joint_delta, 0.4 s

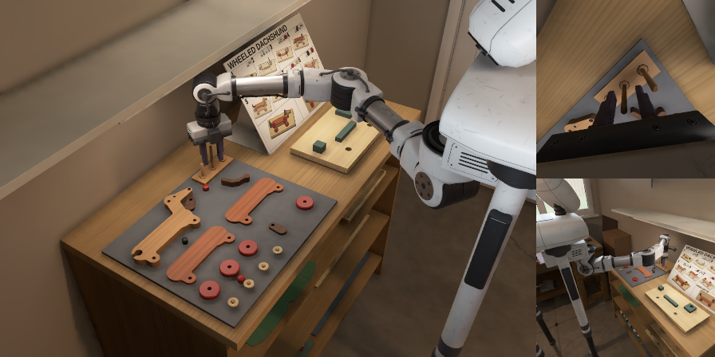R joints 35 95 -92 71 -84 90 -114, 865 5 57, 0 0 -100, -51 -86 0, 34. Torso joints 620. Base. Camera 88 900 956, 42 -64 -64, -84 -54 -1

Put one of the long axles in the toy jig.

R499497497496497496497500
